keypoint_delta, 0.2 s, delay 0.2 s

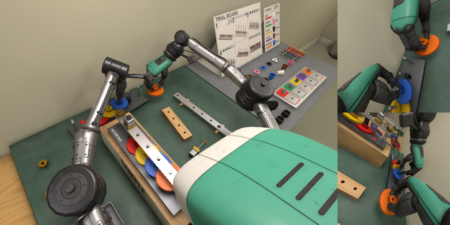R -10 538 614, -4 100 -2, -88 -5 -48, 17, tips 15 33 125, 24 64 125, 7 66 125, -10 42 58, -22 41 53. L -156 538 547, -17 98 -6, 10 -5 -99, 8, tips 15 -32 125, 24 -51 125, 7 -58 126, -10 -42 58, -22 -40 53. Base. Camera 621, 6 75 66, 100 -8 0

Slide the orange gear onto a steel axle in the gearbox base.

R500500500487499493513500507t500507498i500496499m499496499r500500499l500500500 L500508500499501507501500492t500492498i500501500m499507497r500499499l500500500 B500500500
